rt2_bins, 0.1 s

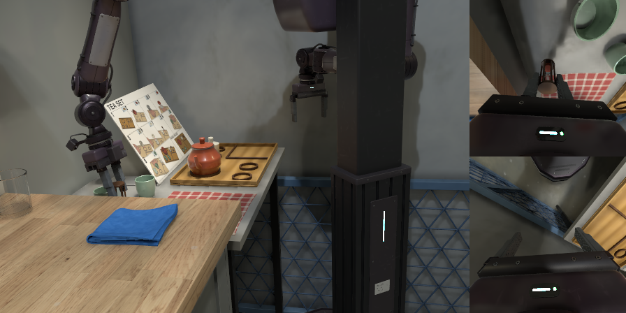R 421 -137 132, 0 0 -100, 0 100 0, 110. L 158 592 88, -17 -17 -97, 70 -71 0, 35. Base. Camera -1028 701 515, 89 -33 -30, -37 -93 -7

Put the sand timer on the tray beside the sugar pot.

0 128 128 128 128 128 128 0 141 115 135 128 128 138 255 128 128 128
